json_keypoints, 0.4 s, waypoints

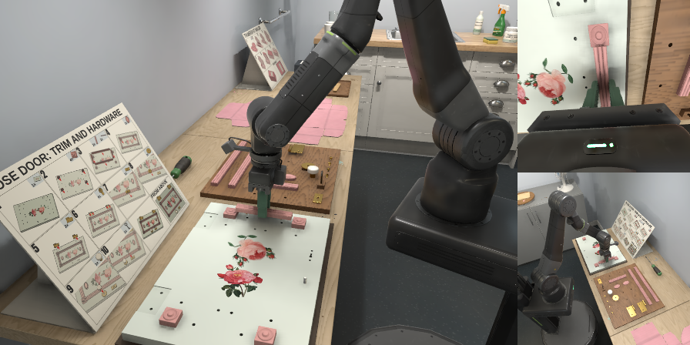R 417 264 38, 2 1 -100, 34 -94 0, 19. Base. Camera -24 922 545, 51 -73 -46, -82 -57 0
{"arm": {"points": [415.4, 263.0, 157.9, 410.6, 282.3, 38.0, 424.0, 246.0, 37.9]}, "base": [0.0, 0.0, 0.000]}

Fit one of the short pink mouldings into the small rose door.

{"arm": {"points": [410.8, 261.8, 153.5, 411.4, 272.9, 33.6, 418.3, 254.1, 33.5]}, "base": [0.2, -0.1, 0.000]}
